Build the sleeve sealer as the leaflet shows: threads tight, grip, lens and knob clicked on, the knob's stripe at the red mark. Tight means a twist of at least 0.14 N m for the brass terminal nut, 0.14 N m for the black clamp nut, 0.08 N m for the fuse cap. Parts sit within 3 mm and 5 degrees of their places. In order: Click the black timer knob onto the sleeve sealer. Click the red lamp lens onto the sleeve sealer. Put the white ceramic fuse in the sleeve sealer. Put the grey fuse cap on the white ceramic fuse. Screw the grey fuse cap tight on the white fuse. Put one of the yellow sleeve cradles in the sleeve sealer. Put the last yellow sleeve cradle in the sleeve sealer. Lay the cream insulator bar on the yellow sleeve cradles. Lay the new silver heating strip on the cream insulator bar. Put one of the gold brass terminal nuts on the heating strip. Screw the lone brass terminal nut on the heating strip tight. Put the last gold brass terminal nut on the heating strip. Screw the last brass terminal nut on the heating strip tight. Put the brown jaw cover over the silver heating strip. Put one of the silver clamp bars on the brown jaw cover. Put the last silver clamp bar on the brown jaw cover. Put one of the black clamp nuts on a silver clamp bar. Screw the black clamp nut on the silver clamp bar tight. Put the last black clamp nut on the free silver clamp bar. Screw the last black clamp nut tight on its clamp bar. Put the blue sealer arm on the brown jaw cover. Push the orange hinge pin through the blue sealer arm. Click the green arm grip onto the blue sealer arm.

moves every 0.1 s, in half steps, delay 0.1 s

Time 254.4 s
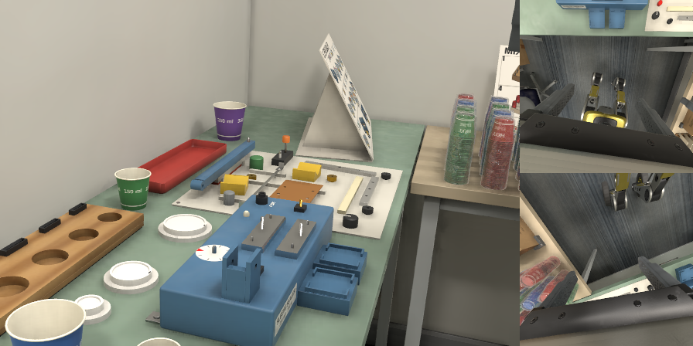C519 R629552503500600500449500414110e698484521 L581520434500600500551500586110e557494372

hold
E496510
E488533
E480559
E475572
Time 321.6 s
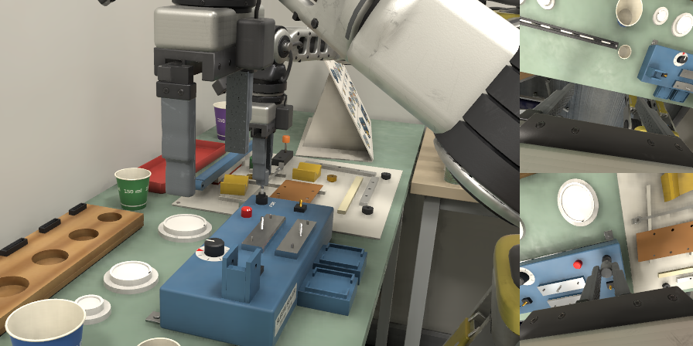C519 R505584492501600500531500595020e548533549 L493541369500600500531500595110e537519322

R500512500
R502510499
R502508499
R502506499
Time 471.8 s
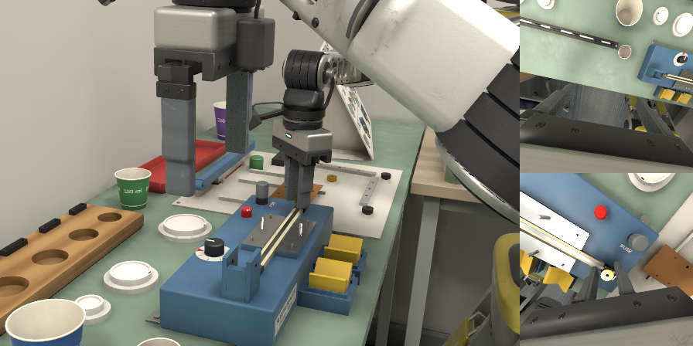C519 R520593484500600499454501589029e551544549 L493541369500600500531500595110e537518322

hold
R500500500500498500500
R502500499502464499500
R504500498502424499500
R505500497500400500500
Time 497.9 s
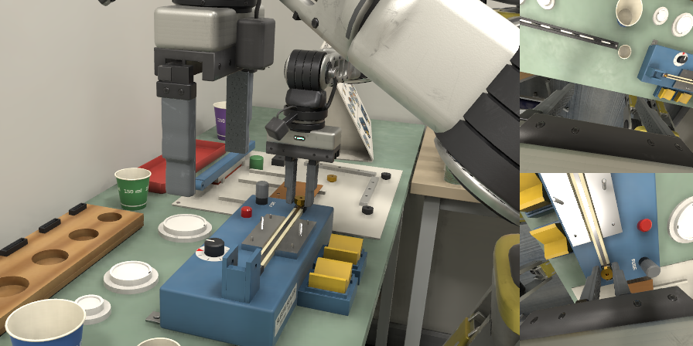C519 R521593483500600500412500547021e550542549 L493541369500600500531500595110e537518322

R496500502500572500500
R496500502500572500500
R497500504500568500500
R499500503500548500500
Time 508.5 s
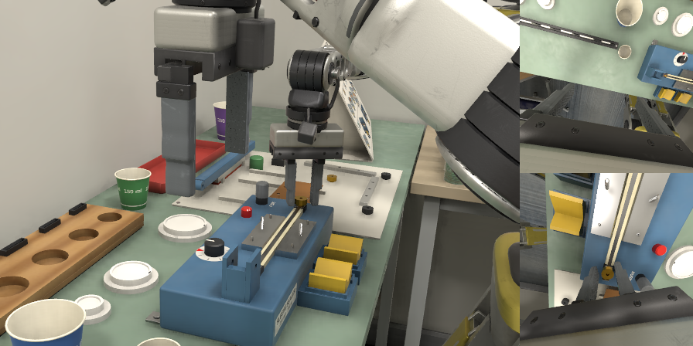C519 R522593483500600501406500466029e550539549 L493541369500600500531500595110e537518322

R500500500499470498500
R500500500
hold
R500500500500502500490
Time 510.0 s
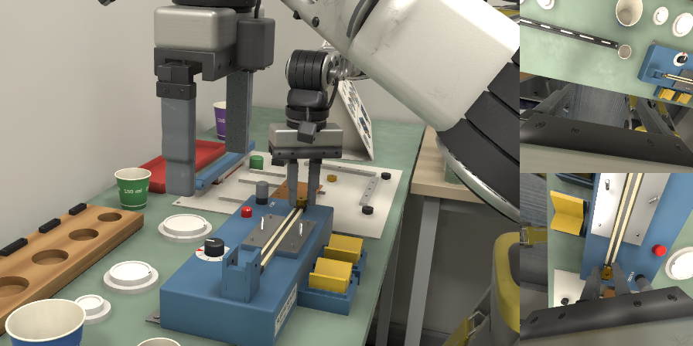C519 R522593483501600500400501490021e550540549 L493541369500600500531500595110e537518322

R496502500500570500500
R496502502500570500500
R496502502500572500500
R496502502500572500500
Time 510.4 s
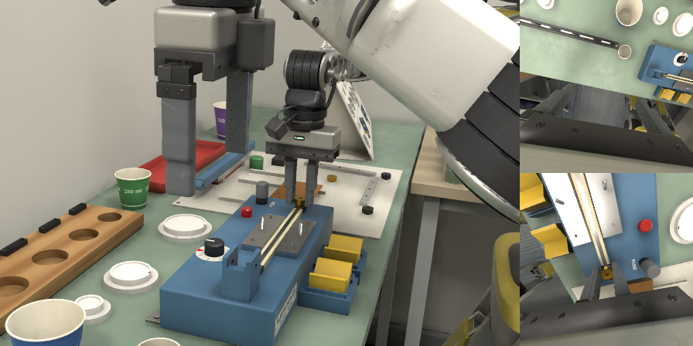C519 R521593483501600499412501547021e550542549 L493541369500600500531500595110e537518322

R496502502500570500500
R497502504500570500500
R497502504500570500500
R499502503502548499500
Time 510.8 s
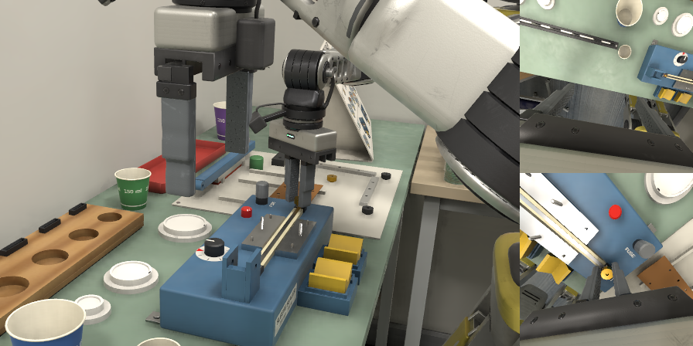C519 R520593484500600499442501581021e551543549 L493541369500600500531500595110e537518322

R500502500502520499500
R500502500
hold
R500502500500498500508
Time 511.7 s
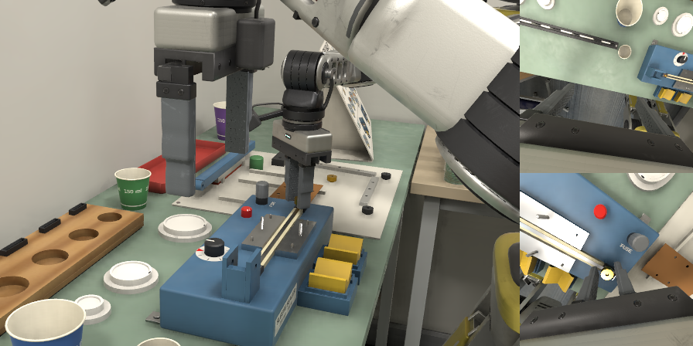C519 R520593484501600500455500589029e551544549 L493541369500600500531500595110e537518322

R503500496500422500500
R504498495500400500500
R504500495500394500500
R505500497500394500500
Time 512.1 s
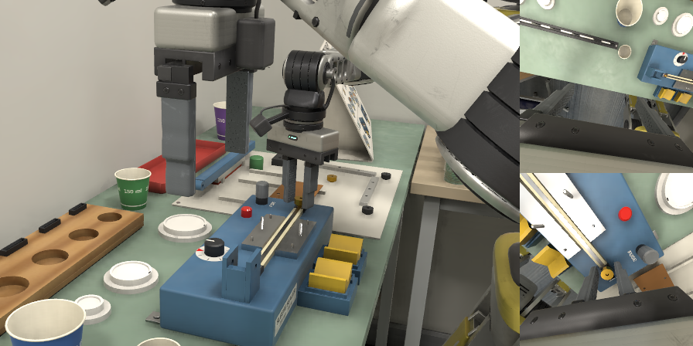C519 R521593483501600500420501559029e551542549 L493541369500600500531500595110e537518322

R506500499500392500500
R506500499500392500500
R505498502500396500500
R503498501500428500500
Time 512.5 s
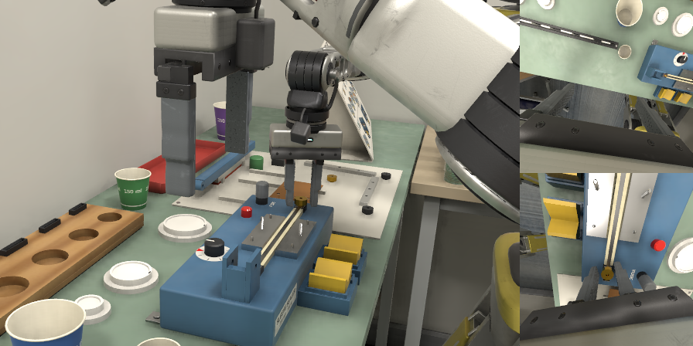C519 R522593483501600500401501485029e550540549 L493541369500600500531500595110e537518322

R503500501500470500500
hold
hold
R500500500500502500490
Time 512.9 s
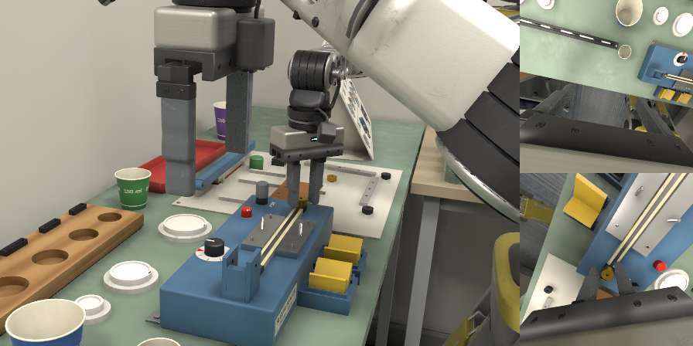C519 R522593483500600500411501454029e550539549 L493541369500600500531500595110e537518322

hold
R500500500
hold
R500500500500500500497
hold
R500500500500502500500
R498500501500524500500
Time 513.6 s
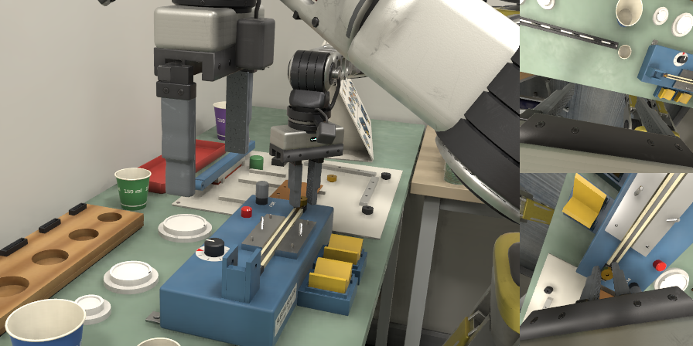C519 R522593483500600500411500455021e550539549 L493541369500600500531500595110e537518322

R497500499500550500500
R496500500500566500500e497500499
R496500500500570500500
R496500502500572500500
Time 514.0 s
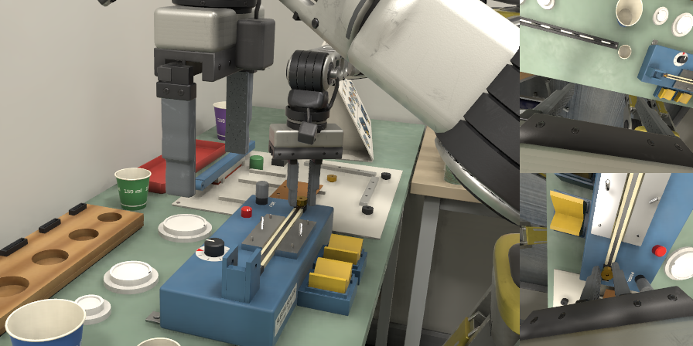C519 R522593483500600500400500490021e550540549 L493541369500600500531500595110e537518322

R496500502500572500500
R497500504500572500500
R497500504500570500500
R497500504500570500500
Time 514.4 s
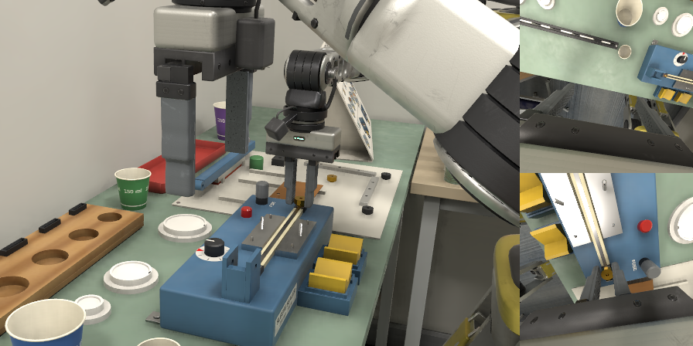C519 R521593483500600499409500542021e550541549 L493541369500600500531500595110e537518322

R497500504502572499500
R498500505502572499500
R498500505500568500500
R500500504500548500500
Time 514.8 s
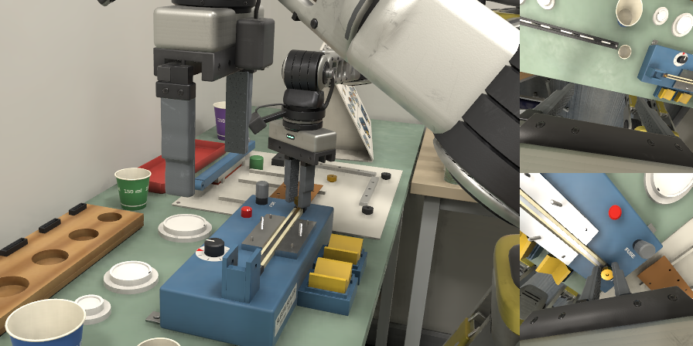C519 R520593484500600499447501585021e551543549 L493541369500600500531500595110e537518322

hold
hold
hold
R501500502500498500508
hold
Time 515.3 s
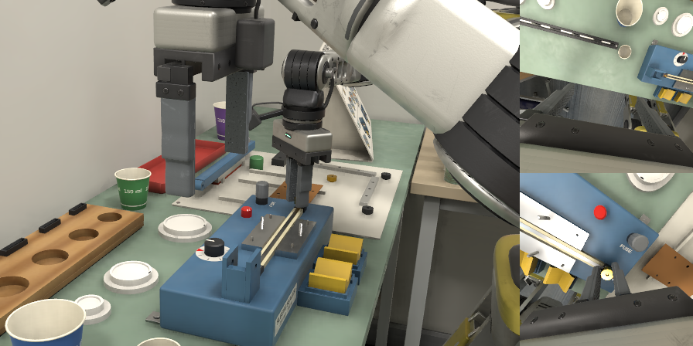C519 R520593484500600499455501589021e551544549 L493541369500600500531500595110e537519322

hold
hold
hold
hold
R502500499500484500500
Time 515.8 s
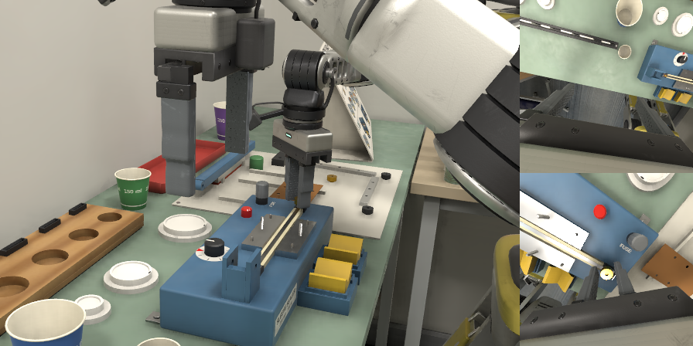C519 R520593484500600499454501589029e551544549 L493541369500600500531500595110e537519322

R501500497500444500500
R503500496500410500500
R504500495500396500500
R506500494500392500500
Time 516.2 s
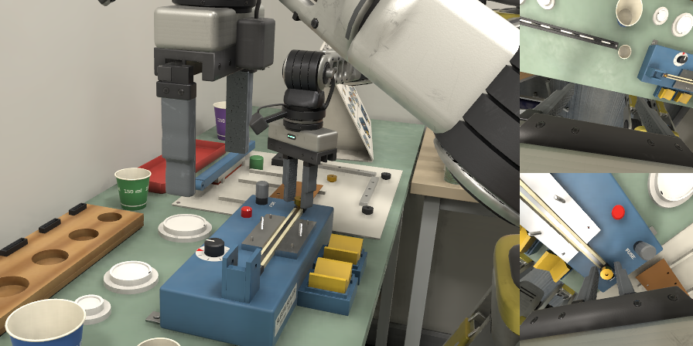C519 R521593484500600500420501560029e550542549 L493541369500600500531500595110e537519322

R505500497500392500500
R506500499500394500500
R505500502500394500500
R505500502500410500500e499484503
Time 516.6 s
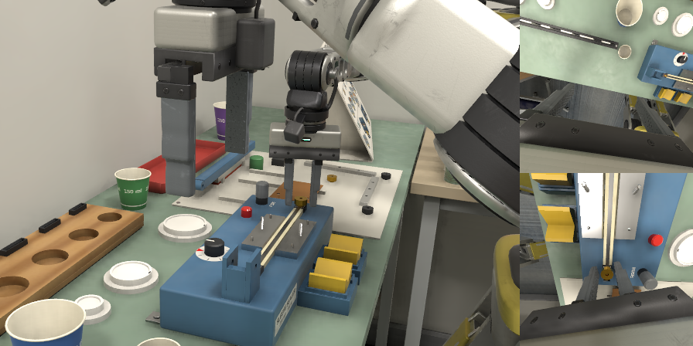C519 R522593483500600500400500495029e550540549 L493541369500600500531500595110e537519322

R503500501500450500500
R500498500500484500500
hold
hold
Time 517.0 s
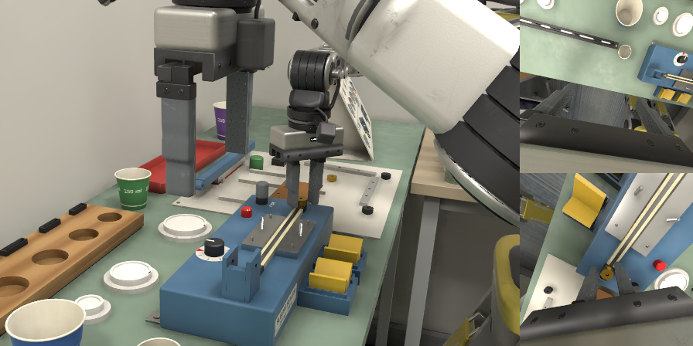C519 R522593483500600500411500454029e550538550 L493541369500600500531500595110e537519322

R500502500500500500490
hold
hold
hold
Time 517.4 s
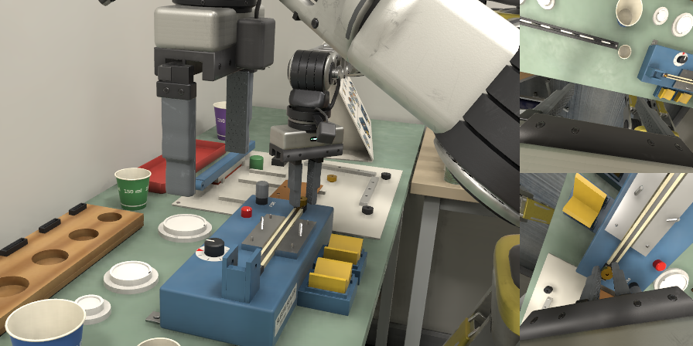C519 R522593483500600500411500454021e550538550 L493541369500600500531500595110e537519322

R500500500500500500497
hold
R500500500500512500500
R498500501500538500500
R497500499500560500500
R496500500500570500500
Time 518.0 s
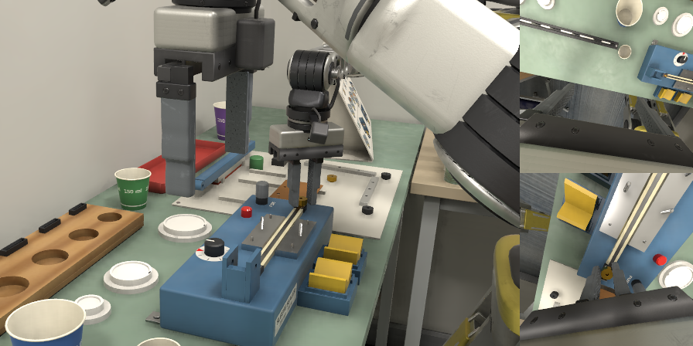C519 R522593483500600500404500471021e550539550 L493541369500600500531500595110e537519322

R496500500500572500500
R496500502500572500500
R496500502500570500500
R496500502500570500500
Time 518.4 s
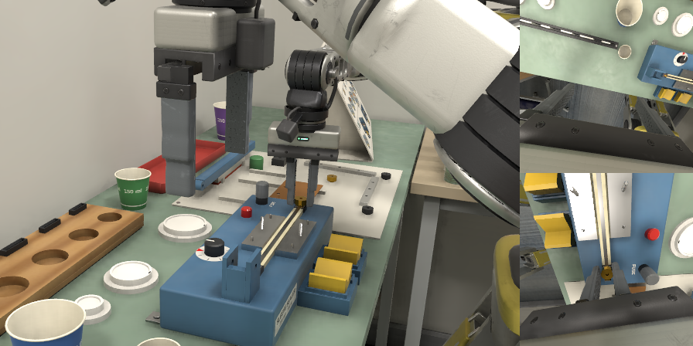C519 R521593483500600500403500523021e550541549 L493541369500600500531500595110e537519322

R497500504500572500500
R497500504500572500500
R497500504502570499500
R497500504500570500500
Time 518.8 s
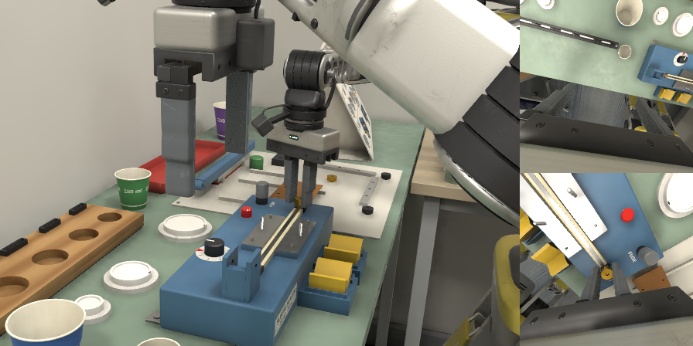C519 R520593483500600499427500569021e551542549 L493541369500600500531500595110e537519322

R497500504500560500500
R499500503500534500500
hold
hold
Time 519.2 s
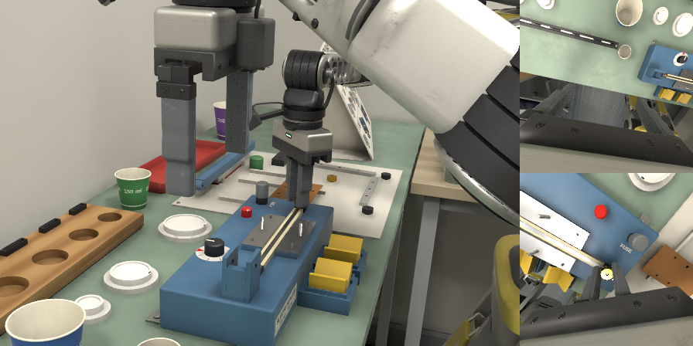C519 R520593484500600499455501589021e551544549 L493541369500600500531500595110e537519322

R500500500500500500508
hold
hold
hold
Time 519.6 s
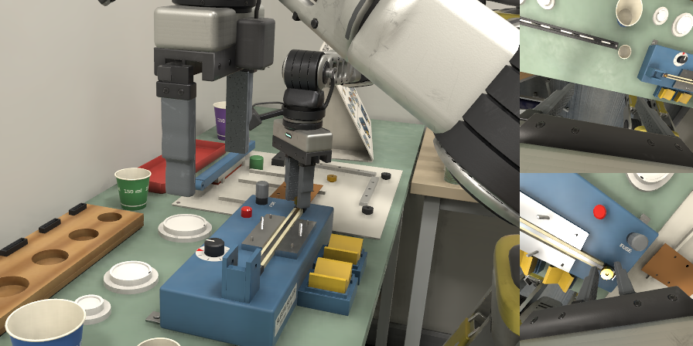C519 R520593484500600499455500589029e551544549 L493541369500600500531500595110e537519322

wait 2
R500500500500496500500
R502500499500464500500
R503498496500424500500
R503498496500400500500
R505500497500394500500
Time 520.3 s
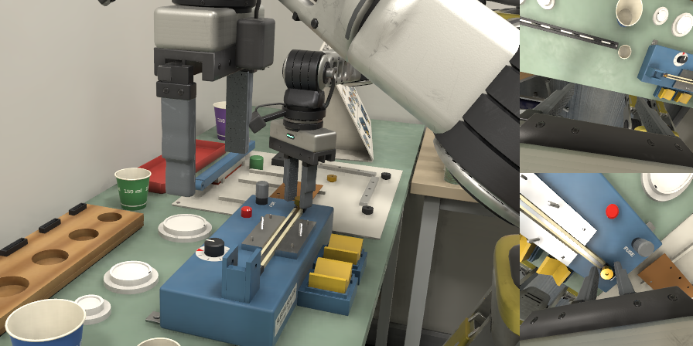C519 R520593484500600499433500574029e551543549 L493541369500600500531500595110e537519322

R506502499500392500500
R506500499500392500500e498482501
R506500499500394500500
R506500499500396500500
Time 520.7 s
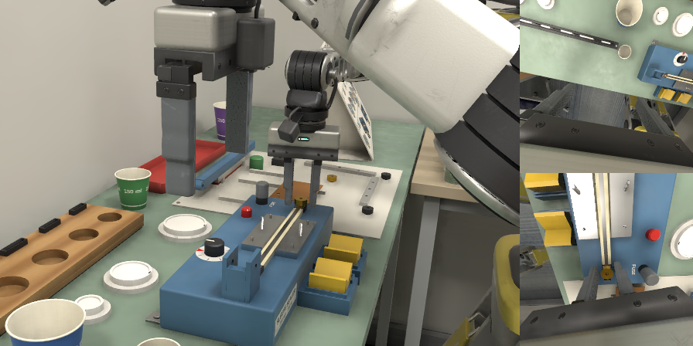C519 R521593483500600500400500504029e550540549 L493541369500600500531500595110e537518322

R504502500500428500500
R501500502500470500500
hold
hold
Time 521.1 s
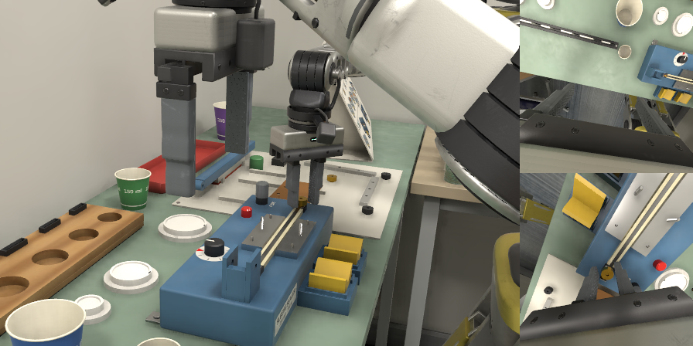C519 R522593483500600500411500454029e550539550 L493541369500600500531500595110e537518322

R500500500500500500490
hold
hold
hold
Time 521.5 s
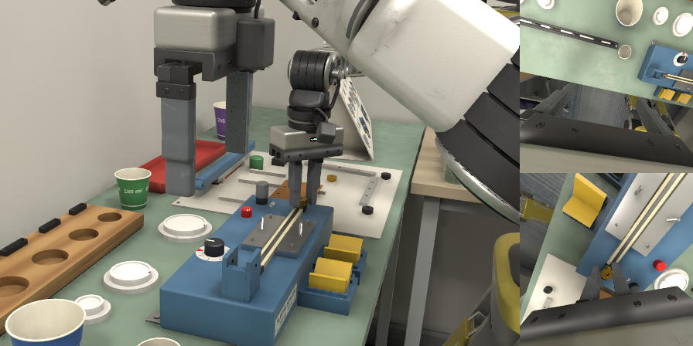C519 R522593483500600500411500454021e550539550 L493541369500600500531500595110e537518322

R500500500500502500497
R500498500500524500500
R497498499500552500500
R497498499500568500500
R497498499500572500500
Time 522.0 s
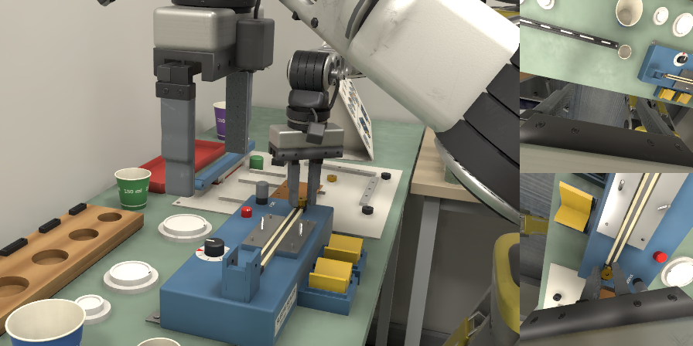C519 R522593483500600500403500477021e550539549 L493541369500600500531500595110e537518322

R497498499500572500500
R496498500500570500500
R496498502500570500500
R496498502500572500500
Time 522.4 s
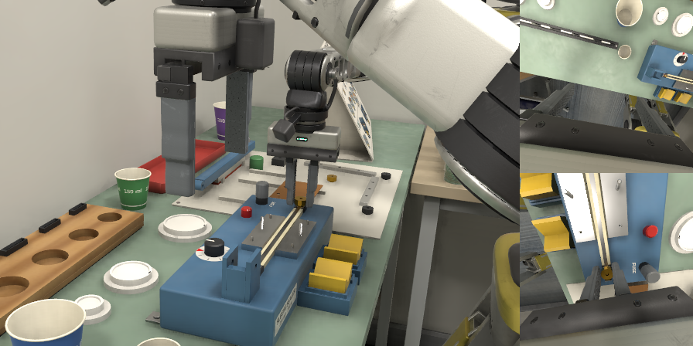C519 R521593483500600500404500529021e550541549 L493541369500600500531500595110e537518322

R497498504500572500500
R497498504500570500500
R497498504500570500500
R497498504500570500500e500500500
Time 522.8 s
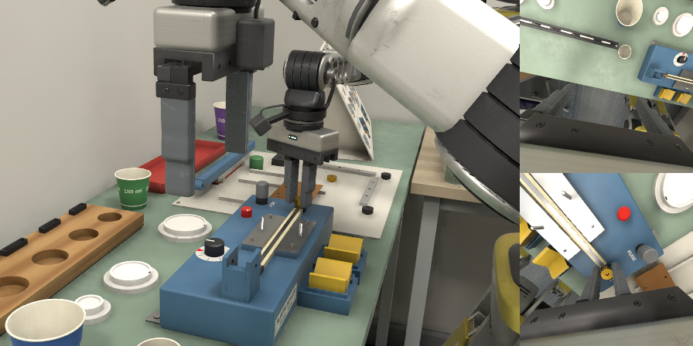C519 R520593484500600500431500573021e551543549 L493541369500600500531500595110e537518322

R499498503500548500500
R500498500500520500500
R500498500
hold
